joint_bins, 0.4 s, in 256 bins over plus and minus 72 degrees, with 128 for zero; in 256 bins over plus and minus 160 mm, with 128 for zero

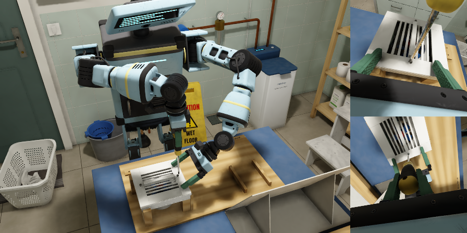R joints 123 -2 -105 58 -64 88 151, 522 31 297, 0 1 -100, -100 8 0, 33. L joints 116 21 -144 83 -147 -34 58, 526 32 131, 6 -85 -52, -100 -7 0, 109. Torso joints 501. Base. Camera 1322 -148 988, -79 17 -59, 24 97 -3

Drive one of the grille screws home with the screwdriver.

123 130 137 130 119 132 41 0 128 128 128 128 128 128 128 254 128 128 128 128
